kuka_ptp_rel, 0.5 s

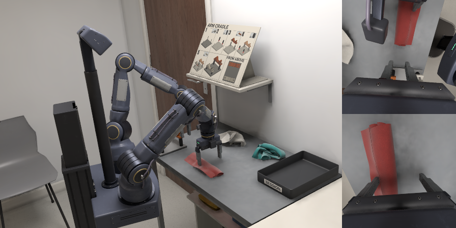R joints -16 53 20 90 -40 58 -46, 464 19 28, 0 0 -100, 97 22 0, 110. L joints -32 19 -23 112 -15 55 -56, 398 171 119, 0 0 -100, -97 -26 0, 32. Torso joints 430. Base. Camera -104 -1548 913, 23 91 -35, 95 -28 -11

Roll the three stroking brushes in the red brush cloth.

R: PTP_REL {A1 -0.02, A2 1.32, A3 -0.70, A4 0.47, A5 -0.82, A6 -1.75, A7 0.71}
